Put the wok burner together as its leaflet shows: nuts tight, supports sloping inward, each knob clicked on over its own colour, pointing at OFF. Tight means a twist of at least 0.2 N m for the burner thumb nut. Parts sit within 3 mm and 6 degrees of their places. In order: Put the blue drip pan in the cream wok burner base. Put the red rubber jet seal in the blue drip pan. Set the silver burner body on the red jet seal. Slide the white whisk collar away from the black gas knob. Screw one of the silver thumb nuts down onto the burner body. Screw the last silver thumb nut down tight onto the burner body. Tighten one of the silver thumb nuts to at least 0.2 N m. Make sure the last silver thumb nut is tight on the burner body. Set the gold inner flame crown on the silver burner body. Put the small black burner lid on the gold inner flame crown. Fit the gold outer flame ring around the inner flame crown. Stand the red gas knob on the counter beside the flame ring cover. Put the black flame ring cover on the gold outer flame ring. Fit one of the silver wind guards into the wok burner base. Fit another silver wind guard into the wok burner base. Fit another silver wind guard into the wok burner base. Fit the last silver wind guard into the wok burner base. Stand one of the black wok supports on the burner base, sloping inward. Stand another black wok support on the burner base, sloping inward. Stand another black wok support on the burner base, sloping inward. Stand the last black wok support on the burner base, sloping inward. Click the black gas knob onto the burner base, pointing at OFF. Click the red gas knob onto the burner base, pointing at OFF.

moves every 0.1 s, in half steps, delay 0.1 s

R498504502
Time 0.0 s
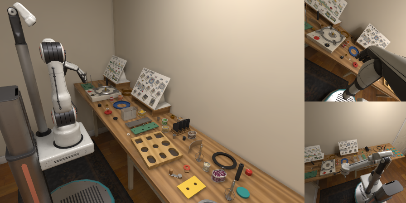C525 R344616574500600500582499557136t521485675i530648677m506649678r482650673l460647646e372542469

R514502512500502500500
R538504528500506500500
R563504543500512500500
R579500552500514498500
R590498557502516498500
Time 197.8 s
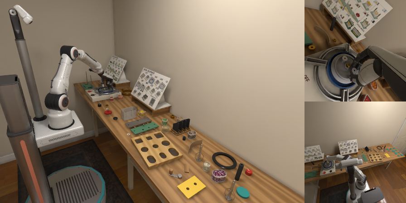C525 R381666683501600500555500583026t521544676i534591678m509591678r486557594l470555585e351559560

Rt500498500i500496500m500495500
Ri500496500m500495500
Ri500496500m500499500
Ri500496500
Rt501504499i500499499m500497498
Rt502517495i498494497m500490496r500500497l500500497
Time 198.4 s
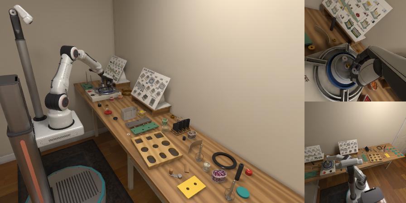C525 R381667683501600500555500583020t521544676i534584678m509586678r486557594l470555585e351559560

Rt503529490i497488495m499485494r500500496l501500496
Rt503532489i497485495m499484493r500500496
Rt503528490i498486495m499486494r500500496l501501496
Rt504530489i498485495m499485494r500500496
Rt503524492i498488496m500488495r500501496l501501497
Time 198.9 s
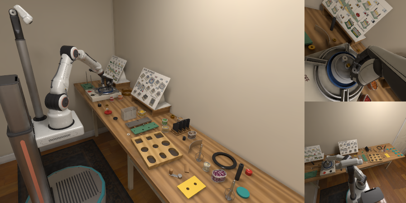C525 R381667683501600500555500583014t521548676i534584677m508583677r486557588l470556579e351559560

R500498498t503520494i498490497m500490496r499501496l500501497
Rr499501496l500501497
Rt502521493r499501496l500501497
hold
Rr500502498l500501498
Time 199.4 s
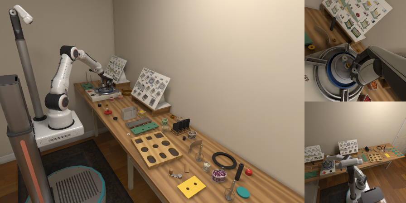C525 R381667683501600500555500583015t521547676i534584678m508582678r486558582l470558574e351559560

R498500498500502500500
R498500498500520500500
R498500498500540500500t502522492i497489496r499502498
R500498498500550500500t504526491i497487495m500488494
R502498498500554500500t506529490i497486495m499485493
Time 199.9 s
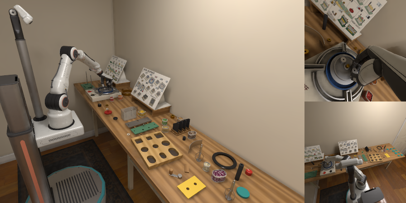C525 R381667683500600500570500571015t518547675i534583677m509584678r486561580l469559573e350560562

R502498498500554498500t508530489i497486495m499483492
R501498496500552498500
R503498493498552498500t510531489
R503500493498554498500t512531488
R501498496498554500500
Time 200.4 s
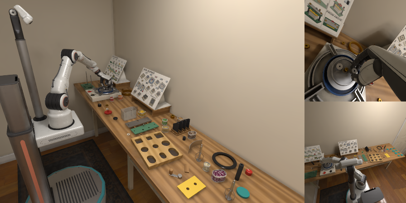C525 R381666684500600501596499529013t515548675i534582677m509583677r485561579l469559572e346566570

R499498496498552500500t514531489m499485493
R501500496498552500500
R501500496498550500500t517531489i496487495
R500498500498532500500i496485494m500490495
R500498500498512500500t518530488i496484493
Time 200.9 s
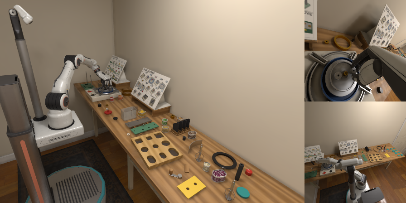C525 R381666683500600500598500482011t513549675i534583677m508579676r485561579l469559572e345579581

R500500498500502500500
Rt520530488
R500498500
Rt515524492i497486495m499492496
Rt506509498i499494499m500497499
Rt500499500i500501500m501500500
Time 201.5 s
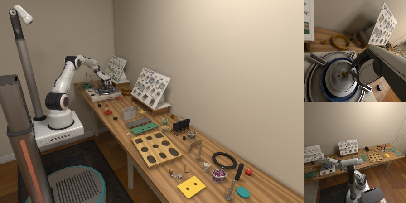C525 R381666683501600500598499480011t513549675i534584677m508580676r485561579l469559572e345581583

R502496500m500501500
R500496500t501499500i500502500m500501500
R500494500t501499500i500502500m500502500
R500492500t502496500i500505500m500506500r500499501l500499501
R500478498t506490501i500509500m500514500r500498506l501498505
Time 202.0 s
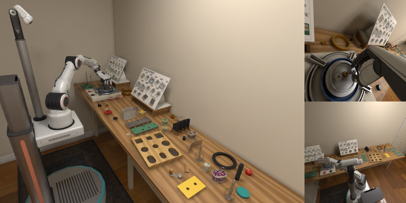C525 R381665683501600500598499480018t512546675i534587678m509584677r485561579l469559572e345581583

R499464496t507491501m500515500r500498505l501498504
R499460496t506495501i499504500m500507500r500498509l501498508
R499464496m500500501
R497480496r500499507l501499505
R497494496r500500503
